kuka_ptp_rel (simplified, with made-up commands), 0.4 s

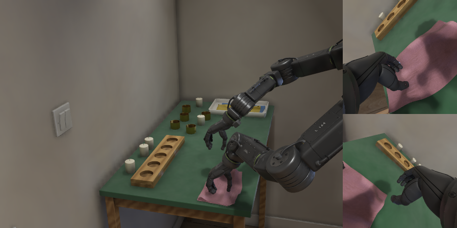R joints 66 31 -91 96 30 -68 79, 557 -81 107, 0 0 -100, 100 -1 0, 36, tips 13 15 104, 18 64 105, 3 64 105, -10 65 102, -23 66 92. L joints 44 27 -75 91 23 -70 67, 505 72 19, -14 0 -99, -99 1 14, 36, tips 12 -15 105, 18 -63 105, 3 -64 106, -10 -65 102, -23 -66 92. Torso joints 865. Base. Camera 272 1240 749, 31 -89 -35, -95 -31 -5

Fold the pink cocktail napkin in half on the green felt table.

L: PTP_REL {A1 -0.19, A2 -0.20, A3 -0.07, A4 -0.43, A5 -0.23, A6 0.32, A7 0.04}
L: GRIP(36.1)
